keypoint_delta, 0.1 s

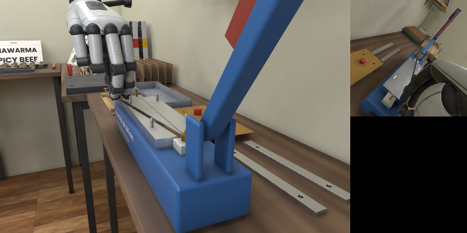R -120 113 535, 7 99 -12, 50 -14 -85, 11, tips 21 50 177, 33 83 178, 9 83 178, -14 57 94, -30 56 84. Base. Camera 205, 0 31 95, 100 0 0

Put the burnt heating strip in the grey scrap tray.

R499503499501498496497500504t500500500i500499500m500500500r500500500l500500499 B500500500
